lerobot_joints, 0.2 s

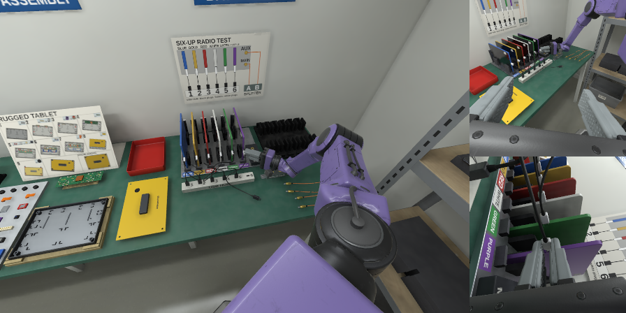R joints 80 65 27 66 109 -87 -44, 528 -514 893, 92 39 0, 0 0 100, 12. L joints 149 108 41 127 -14 -76 128, 383 217 1187, 13 -95 -29, -98 -8 -18, 94. Torso joints 818. Base. Head -42 47. Camera 109 -54 1534, 51 -46 -73, -67 -74 0
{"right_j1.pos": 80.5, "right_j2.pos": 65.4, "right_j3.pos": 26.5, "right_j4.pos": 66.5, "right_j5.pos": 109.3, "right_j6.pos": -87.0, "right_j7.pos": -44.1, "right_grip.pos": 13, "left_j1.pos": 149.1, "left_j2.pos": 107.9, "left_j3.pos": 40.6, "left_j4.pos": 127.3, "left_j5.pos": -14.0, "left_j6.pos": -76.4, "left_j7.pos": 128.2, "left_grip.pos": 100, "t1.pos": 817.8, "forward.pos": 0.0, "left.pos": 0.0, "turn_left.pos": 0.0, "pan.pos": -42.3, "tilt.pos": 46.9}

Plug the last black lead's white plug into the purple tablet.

{"right_j1.pos": 79.4, "right_j2.pos": 64.4, "right_j3.pos": 27.2, "right_j4.pos": 64.4, "right_j5.pos": 109.8, "right_j6.pos": -87.1, "right_j7.pos": -42.7, "right_grip.pos": 1, "left_j1.pos": 149.1, "left_j2.pos": 107.8, "left_j3.pos": 40.5, "left_j4.pos": 127.3, "left_j5.pos": -14.0, "left_j6.pos": -76.4, "left_j7.pos": 128.2, "left_grip.pos": 100, "t1.pos": 817.8, "forward.pos": 0.0, "left.pos": 0.0, "turn_left.pos": 0.0, "pan.pos": -42.2, "tilt.pos": 47.0}
